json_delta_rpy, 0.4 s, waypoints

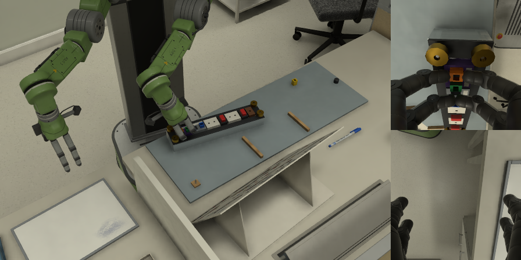R 407 -428 92, 0 0 -100, 97 25 0, 126, tips 18 -74 147, 18 74 147, -18 74 147, -18 -74 147. L 450 -40 61, 1 36 -93, -100 1 -1, 13, tips 19 15 130, 18 -15 130, -18 -7 131, -18 7 131. Base. Camera 1370 -361 1129, -63 24 -74, 37 93 -2

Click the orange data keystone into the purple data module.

{"right": {"position": {"x": -0.1, "y": 0.2, "z": 0.2}, "index": {"index_x": 0.0, "index_y": -0.1, "index_z": 0.0}, "middle": {"middle_x": 0.0, "middle_y": -0.1, "middle_z": 0.0}, "ring": {"ring_x": 0.0, "ring_y": 0.1, "ring_z": 0.0}}, "left": {"position": {"x": -12.2, "y": 45.4, "z": 25.7}, "rotation": {"roll": 0.1, "pitch": 0.1, "yaw": 6.5}, "grip": 0.18, "thumb": {"thumb_x": 0.0, "thumb_y": 5.5, "thumb_z": 0.1}, "index": {"index_x": 0.0, "index_y": -6.6, "index_z": 0.1}, "middle": {"middle_x": 0.0, "middle_y": -9.4, "middle_z": -0.5}, "ring": {"ring_x": 0.0, "ring_y": 9.9, "ring_z": -0.5}}}
